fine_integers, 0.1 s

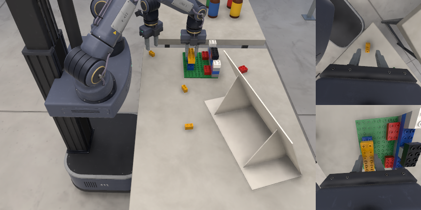R 456 132 72, 0 0 -100, 100 2 0, 30. L 265 213 58, 1 0 -100, 74 67 0, 42. Base. Camera 328 -894 851, -2 67 -75, 100 3 0
45643,13153,7199,22031,22385,-86,3035,26549,21337,5756,12699,28630,-17,4236,0,0,0

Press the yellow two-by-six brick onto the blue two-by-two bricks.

45704,13830,5815,22227,22194,85,11,26542,21320,5757,12705,28636,2,4236,7,2,-4
